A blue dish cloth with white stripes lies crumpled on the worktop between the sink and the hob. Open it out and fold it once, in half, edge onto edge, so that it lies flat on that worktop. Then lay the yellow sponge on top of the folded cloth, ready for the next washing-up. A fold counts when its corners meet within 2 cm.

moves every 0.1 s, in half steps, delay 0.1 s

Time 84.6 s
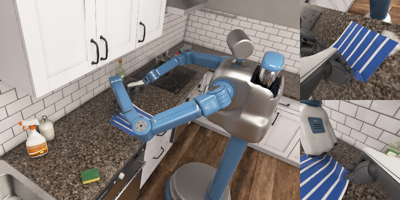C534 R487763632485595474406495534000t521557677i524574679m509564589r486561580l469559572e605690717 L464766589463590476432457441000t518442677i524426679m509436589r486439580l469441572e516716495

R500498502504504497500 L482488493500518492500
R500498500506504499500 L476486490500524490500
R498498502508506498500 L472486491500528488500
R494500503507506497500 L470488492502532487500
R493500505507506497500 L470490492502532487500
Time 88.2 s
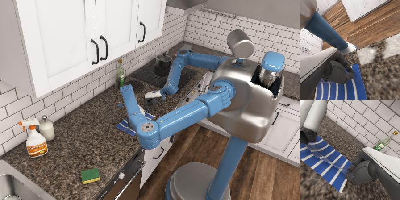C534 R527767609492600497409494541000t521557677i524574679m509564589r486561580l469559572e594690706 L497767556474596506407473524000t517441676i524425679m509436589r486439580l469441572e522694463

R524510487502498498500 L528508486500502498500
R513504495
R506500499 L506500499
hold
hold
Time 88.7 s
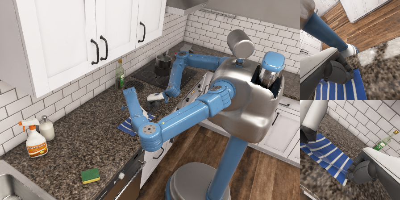C534 R531769606493600499409495540000t521557677i524574679m509564589r486561580l469559572e593692704 L501769553475597507407474525000t517441676i524425679m509436589r486439580l469441572e524694459

hold
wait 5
R506500499 L504500501
R509504496 L508502500
R515508493 L510504500
R519508492 L512506498
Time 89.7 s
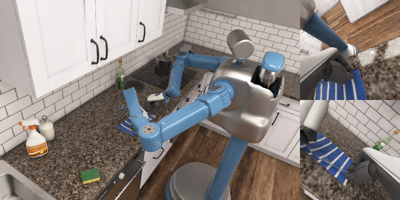C534 R532770606494600499409495540000t521557677i524574679m509564589r486561580l469559572e593692703 L502770553475597507407474525000t517441676i524425679m509436589r486439580l469441572e524694459

R517506493 L510506498
R513504495t505541481i508459479 L510504498t509461482
R509502496t503528487i505472487m500499504r500499502l501499502 Lt507473488i505530486m500501504r500501502l501501502
Rt501501496i499504499m500497510r500499505l501499505 Lt505498497i500504497m500503510r500503509l501502507
R504498499t500482499i498518499m500499510r500497512l502496508 Lt504515500i497483500m500501509r500503507l501503511
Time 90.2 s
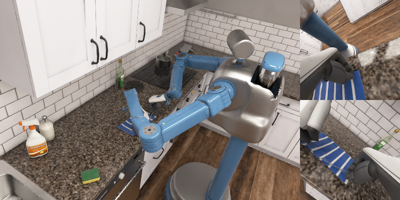C534 R534772604494600498409495540000t521556677i524574679m509563591r486560581l469559573e593695702 L503771553475597507407474525000t517441676i524425679m509437591r486440581l469441573e525694458

R504496501t500480500i498520499m500499507l501497509 L504496499t505518500i497480500m500502511r500502510
R508494498t500479502i498522500m500500503 L506494499t504519501i497481499m500500507r500501507l500501506
R510494498t500492500i499510500m500500503r500500503l500500504 L508494498t501507501i500494500m500501505r500502504
R510494498t500499500i499503500m500500503r500500502 L508494500i500501500m500499502r500500502
R508494498i500498500m500500503 L508494500t499497500
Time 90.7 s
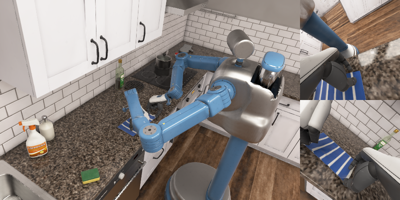C534 R536771604494600499409495540024t521535676i521598678m509562602r486557593l470555584e593695702 L504771552475597507407474525017t522461677i521406678m509439604r486443593l469444584e525694457

R508494498m500500503 L506494499
R509494496e495494497 L506494499
R509494496 L508494498
R510494498 L508492498
R508490500 L506488499
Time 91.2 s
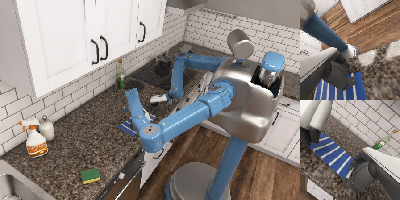C534 R537770603493600498409495540022t521536676i522596678m509562605r486557594l470555585e592694702 L505770552475597507407474525014t521458676i521408678m509438605r486443593l469444584e525694457

R509482502 L506480499
R509470504 L506470497
R513458506 L505460495
R513452504e500474508 L505454493
R513454504e499474506 L505454493
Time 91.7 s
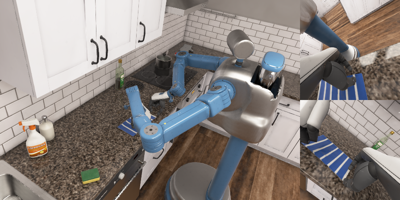C534 R539763604493600498409495540022t521536676i522596678m509562605r486557594l470555585e593692703 L506763551475597507407474525014t521458676i521408678m509438605r486443593l469444584e526692455

R511466504e499478504 L503464495
R509478502 L504476497
R504488501
R502494502
hold
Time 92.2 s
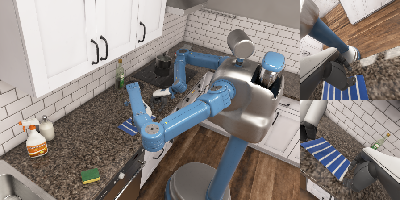C534 R541757604493600499409495540022t521536676i522596678m509562605r486557594l470555585e593687704 L506756550475597507407474525014t521458676i521408678m509438605r486443593l469444584e526689454

hold
R507494507 L499496494500496500500t500502500i500498500
R511492516 L493494487500490500500t500506500i500495500
R516486530500502500500 L487492474502482498500t500509501i500492500
R520484541500502498500 L481492465504474497500t500511500i499489500
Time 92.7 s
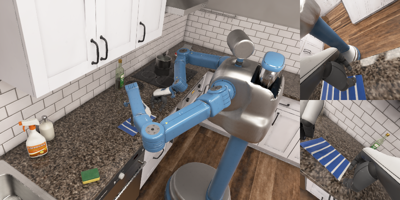C534 R542756606494600499409495541022t521536676i522596678m509562605r486557594l470555585e594687706 L505756548475597506406474521019t521462676i522405678m509438605r486443593l469444584e527688453

R526478550e535476542 L475490454504468497500t500511500i499489500
R529476557502500498500 L467490447504464497500t500512500i500489500
R530474561502500498500 L467488443506460497500t500512500i500489500
R531476563501502496500 L467490443506460497500t500512500i500489500
R533476563e554478549 L467488443506460497500t500509500i500491500
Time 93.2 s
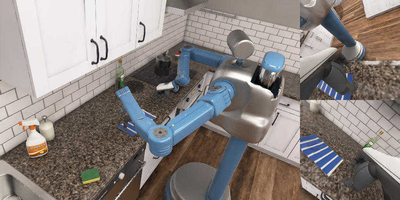C534 R548751620495600499409496541022t521536676i522596678m509562605r486557594l470555585e604682717 L497754535477597501403478489045t521479677i521388678m509438605r486443593l469444584e534683443

R531476563e558474550 L465488444504460497500
R530474561500502498500e560472547 L467488443504460497500
R530476561499502496500 L467490445504462497500
R530476561 L467490443506462499500
R530474561502500498500 L465488444506460499500
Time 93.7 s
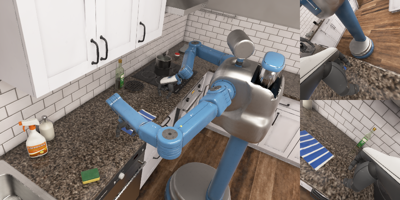C534 R555745636497600499410498543022t521536676i522596678m509562605r486557594l470555585e620676730 L487752520481598497413482455056t521486677i521381678m509438605r486443593l469444584e543676433

R532474561502502498500 L467488443504460497500
R533474563502502498500e570472533 L467488443504462497500
R531476563502502498500 L467490443504462499500
R528476560 L465490444504460499500
R526480552499500496500 L467492443504460497500
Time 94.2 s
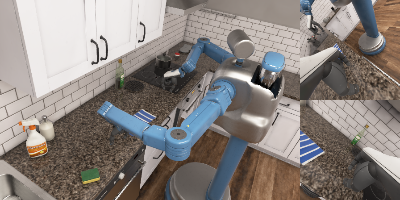C534 R563739652499600500410499544022t521536676i522596678m509562605r486557594l470555585e639670741 L478750505486599495434487426056t521486677i521381678m509438605r486443593l469444584e551670427

R522482543 L464494440504462497500
R516488531500502498500 L464500438506462499500
R510492519 L462504438506460499500
L461508436504460499500
L461510436504460497500
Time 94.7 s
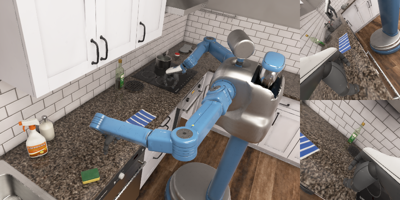C534 R567735660500600499410500544022t521536676i522596678m509562605r486557594l470555585e653668745 L468750489491600496464493407056t521486677i521381678m509438605r486443593l469444584e556666423

R502498502 L463512434502460498500
L463510436502462500500
L463510436504462499500
L463508436504460499500
L461510436504460499500
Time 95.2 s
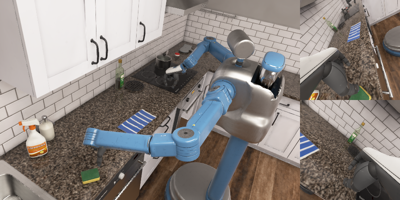C534 R567735660500600500410500544022t521536676i522596678m509562605r486557594l470555585e653668745 L458754474496600496495496400056t521486677i521381678m509438605r486443593l469444584e558664422

L462510438502462500500
L464510442502464500500
L469508447502468500500
L478506459502474500500
L485504472500482500500
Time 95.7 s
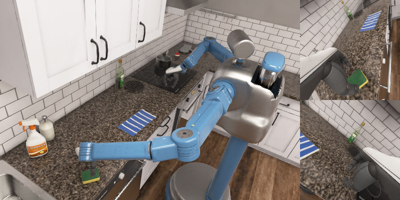C534 R566735660500600500410500544022t521536676i522596678m509562605r486557594l470555585e653668745 L448757458500600499529499404056t521486677i521381678m509438605r486443593l469444584e558665422

L493500487500490500500
hold
L502496502498500502500
L505498503
hold
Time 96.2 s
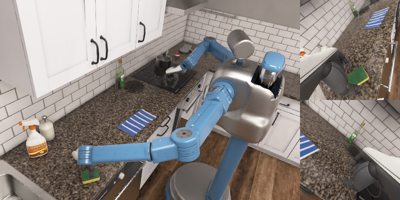C534 R567735660500600500410500544022t521536676i522596678m509562605r486557594l470555585e653668745 L445757454500600500537500407056t521486677i521381678m509438605r486443593l469444584e558665422

hold
L502506500t500497500i500501500
L502518502t500496500i500500499
L501534504t500492500i500504500m500500498r500500498l501500499
L501542504t500499500i500501500m500501500r500500501l501500500
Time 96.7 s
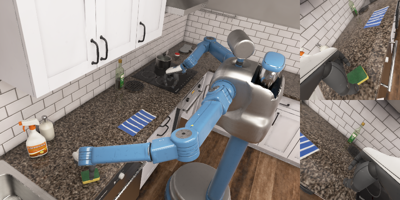C534 R567735660500600500410500544022t521536676i522596678m509562605r486557594l470555585e653668745 L445760454500600500537500407052t521483677i521382678m509438605r486443593l469444584e557666422

L502546502t500499500i500502500r500500501
L504542501t500503500m500500501
L504532501
L504520499
hold
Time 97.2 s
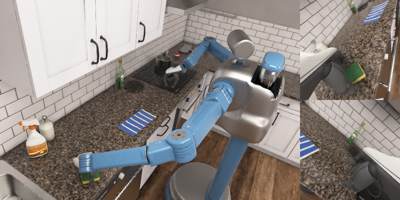C534 R566735660500600500410500544022t521536676i522596678m509562605r486557594l470555585e653668745 L445772454500600500537500407051t521483677i521384678m509438605r486443594l470444585e555670424

L502500502
hold
Lt500496500i500504500
Lt500493500i500507500
Lt500490500i500510500
Lt500489500i500511500
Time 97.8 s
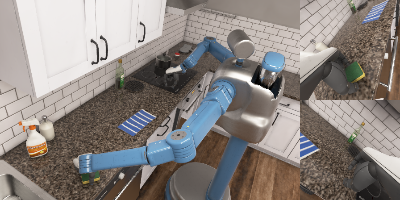C534 R567735660500600500410500544022t521536676i522596678m509562605r486557594l470555585e653668745 L445773454500600500537500407046t521480677i521387678m509438605r486443594l470444585e554670425

Lt501500500i500501500
Lt501496499i501505499m500500499r500500498l500500499
Lt501492499i501508499m500501495r500500496l500500496
Lr500500496l501500496
Lm500500495r500500496l501499496
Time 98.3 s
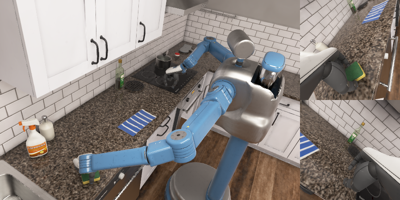C534 R567735660500600500410500544022t521536676i522596678m509562605r486557594l470555585e653668745 L445773454500600500537500407033t522472677i522396678m509438602r486443591l470444582e554670425

Lt500493499i500506499m500500495r500500496l501499496
Li500507499r500500496
Lt500494499m500500496r500499496l500499497
Lt500494499m500500496r499499496l500499497
Lm500500496r499499496l500499497
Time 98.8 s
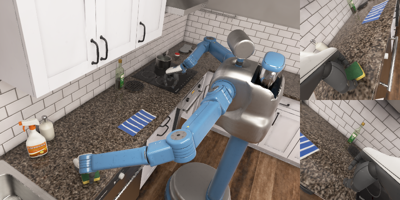C534 R567735660500600500410500544022t521536676i522596678m509562605r486557594l470555585e653668745 L445773454500600500537500407029t522469676i521400677m509439596r486443586l470443577e554670425

Lt500494499i501506499m500500496r499499496l500499497
Lm500499497l500499497
L504490501r500498498
L504480501m500498498
L504466501r500498499
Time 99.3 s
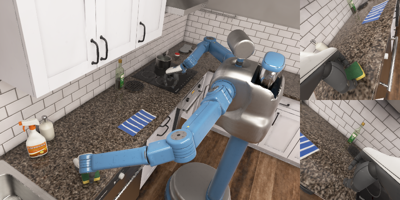C534 R566735660500600500410500544022t521536676i522596678m509562605r486557594l470555585e653668745 L445772455500600500537500407027t521468676i522401677m509437590r486441580l469441573e554670424

L505450505r499498499
L509442515500498500500
L519442533500496500500
L529456554500494500500e524480485
Re493494497 L539472574502492500500e526482485
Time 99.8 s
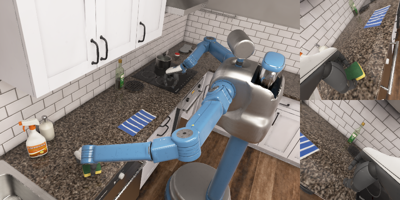C534 R567735660500600500410500544022t521536676i522596678m509562605r486557594l470555585e653668745 L447760459500600499539499408028t521468676i522401677m509436589r485439580l469441572e558664422

L544488589502488500500e524484487
L547494597502488500500
L550500600502488500500
L550498602502488502500
L552498602502488502500
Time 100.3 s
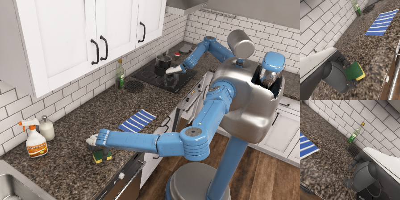C534 R567735660500600500410500544022t521536676i522596678m509562605r486557594l470555585e653667745 L458758483500600499549499413028t521468676i522401677m509436589r485439580l469441572e565659418

L553500604502488502500
L550500602502488500500
L550498602502488500500
L550498602502488500500
L550500602500488502500
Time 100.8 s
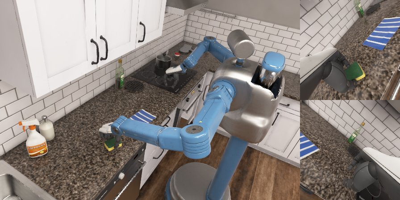C534 R567735660500600500410500544022t521536676i522596678m509562605r486557594l470555585e653667745 L471758509500600500558499419028t521468676i522401677m509436589r485439580l469441572e566656418

L551498604500488502500
L553498604502488502500
L550498602502486500500
L550500602502486500500
L548500603500488502500
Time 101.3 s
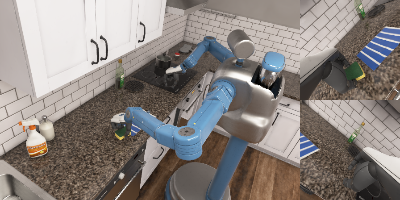C534 R567735660500600500410500544022t521536676i522596678m509562605r486557594l470555585e653667745 L483759533500600500566500425028t521468676i522401677m509436589r485439580l469441572e559662421

L550500602500488502500
L550500602500488500500
L550498602500488500500e436576557
L550500602500488500500
L550500602500488500500
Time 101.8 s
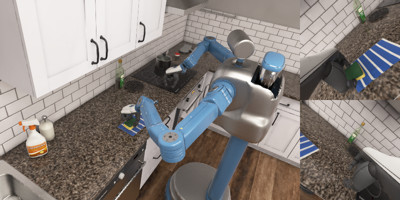C534 R567735660500600500410500544022t521536676i522596678m509562605r486557594l470555585e652667745 L496759562500600500576500435028t521468676i522401677m509436589r485439580l469441572e546679431

L549502594500490500500
L543500583498490500500
L535500565498492500500
L525500546
L515498526
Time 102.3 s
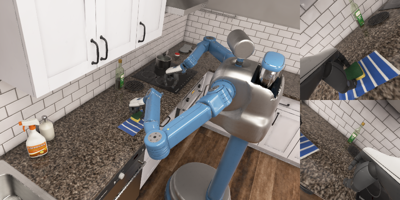C534 R567735661500600500410500544022t521536676i522596678m509562605r486557594l470555585e652667745 L506760583500600500581500442028t521468676i522401677m509436589r485439580l469441572e532698450

L508498511500500500500
hold
hold
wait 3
L502500498
hold
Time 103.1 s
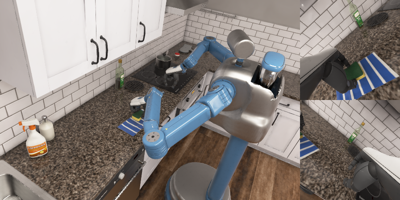C534 R567735661500600500410500544022t521536676i522596678m509562605r486557594l470555585e652667745 L507760585500600500581500442028t521468676i522401677m509436589r485439580l469441572e530701454

hold
hold
L502506502
L502518502
L502532500
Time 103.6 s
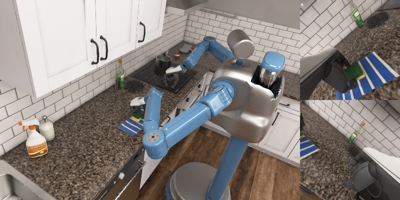C534 R567735661500600500410500544022t521536676i522596678m509562605r486557594l470555585e652667745 L507761585500600500581500442028t521468676i522401677m509436589r485439580l469441572e531701453

L502540500
L502540500e502512502
L502532500i500505500e501510504
L502516500t500501500i500499500m500501504r500501502l501501502e500506502
Lt500511501i500488501m500501508r500501505l501501505
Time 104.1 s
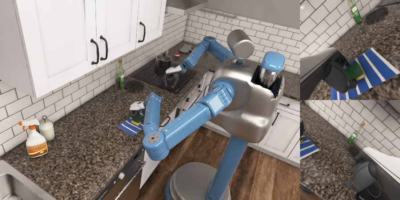C534 R567735661500600500410500544022t521536676i522596678m509562605r486557594l470555585e652667745 L507771585500600500581500442028t521468676i522401678m509436589r485439580l469441572e532704454

Lt500518500i500481500m500504512r501504510l502504509
L504498499t500516500i500483500m500501512r500503511l501503509
hold
Lt500503500i500497500m500498504r500500503
Lr500500502l500500502
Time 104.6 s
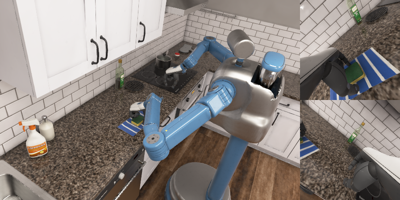C534 R567735661500600500410500544022t521536676i522596678m509562605r486557594l470555585e652667745 L507771585500600500581500442057t521487676i521380678m509438604r486443592l470445583e532704453

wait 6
L502496500
L502488500
L502476500
L502458500
L501442496
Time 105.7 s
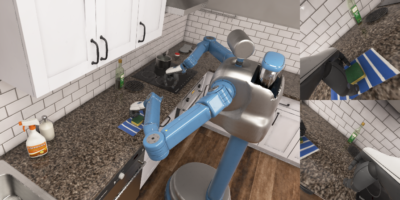C534 R567735661500600500410500544022t521536676i522596678m509562605r486557594l470555585e652667745 L507769585500600500582500442057t521487676i521380678m509438605r486443594l470445585e532704453

L499430484
L494426469
L490426449500504500500
L485432432
L482438418500506500500
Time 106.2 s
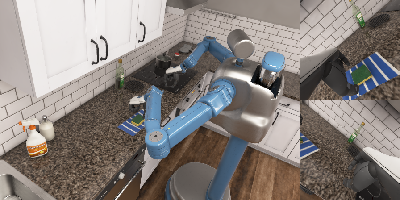C534 R567735661500600499410500544022t521536676i522596678m509562605r486557594l470555585e652667745 L505753579499600500581501441056t521487676i522380678m509438605r486443594l470445585e533694447

L479440412500506498500
L478442408500506498500
L479444410
L483450420500504500500
L485456432500504500500
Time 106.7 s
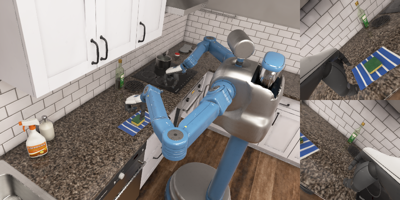C534 R567735660500600499410500544022t521536676i522596678m509562605r486557594l470555585e653667745 L500738556499600500578500437056t521487676i521380678m509438605r486443594l470445585e550671428

L491468451
L494478469500502498500
L497488486
hold
hold
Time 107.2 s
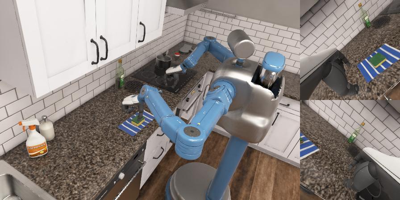C534 R567735660500600500410500544022t521536676i522596678m509562605r486557594l470555585e653667745 L497731545500600500576500435056t521487676i521380678m509438605r486443594l470445585e561660421

hold
hold
hold
L504498501
L505498503
hold
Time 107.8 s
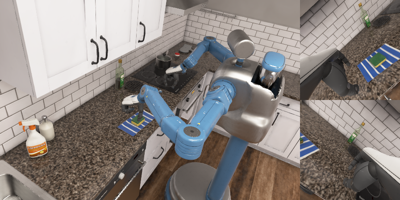C534 R567735660500600500410500544022t521536676i522596678m509562605r486557594l470555585e652667745 L497731545500600500576500435056t521487676i521380678m509438605r486443594l470445585e561660421

hold
hold
hold
hold
hold
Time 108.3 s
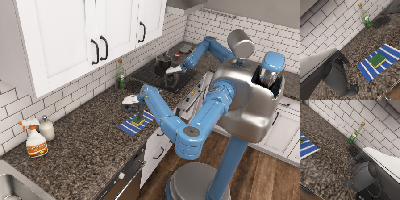C534 R567735660500600500410500544022t521536676i522596678m509562605r486557594l470555585e653667745 L497731545500600500576500435056t521487676i521380678m509438605r486443594l470445585e560660421

hold
hold
hold
hold
hold
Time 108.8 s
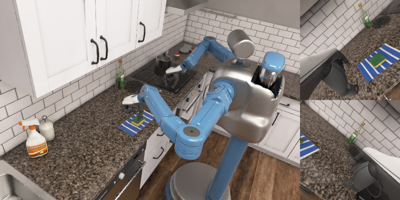C534 R567735660500600500410500544022t521536676i522596678m509562605r486557594l470555585e653667745 L497731545500600500576500435056t521487676i521380678m509438605r486443594l470445585e560660421

done
